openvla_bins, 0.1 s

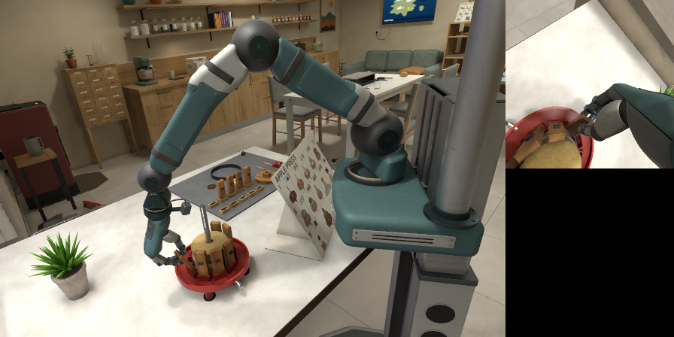R -195 228 785, 44 59 68, -64 74 -23, 10, tips 15 33 125, 24 58 126, 6 58 126. Base. Camera 656, -9 -90 -42

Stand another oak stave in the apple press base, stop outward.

128 127 131 128 130 129 50 128 126 128 128 131 128 128 131 128 128 128 128
